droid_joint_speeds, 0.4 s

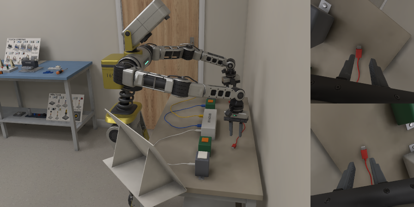R joints 82 13 -100 43 -91 77 -45, 601 -165 75, 3 -8 -100, -97 24 -5, 34. L joints 84 40 -105 41 -84 69 -69, 583 438 75, 8 10 -99, 94 32 11, 34. Torso joints 457. Base. Camera 529 -1581 806, -22 90 -37, 98 22 -4

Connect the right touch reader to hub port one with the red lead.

[-0.08, -0.03, -0.01, -0.06, -0.02, -0.07, 0.06, 0.69, -0.07, -0.03, -0.03, 0.01, -0.05, -0.12, 0.35, 0.69, 0.000, 0.000, 0.000, 0.000]
